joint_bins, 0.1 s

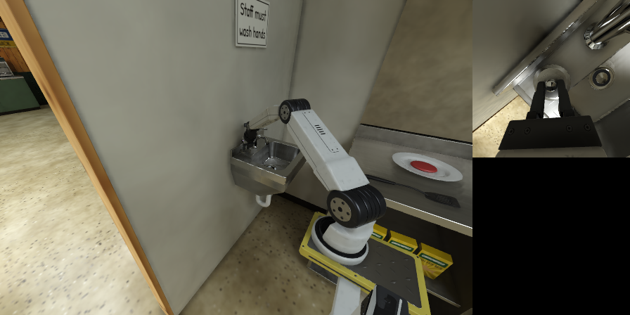R joints 34 57 66 -1 30 1, 666 -379 171, 38 -26 -89, -57 -82 0, 20. Camera 163 407 660, 51 -69 -51, -81 -59 0

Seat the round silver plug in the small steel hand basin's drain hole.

128 127 128 128 129 128 0
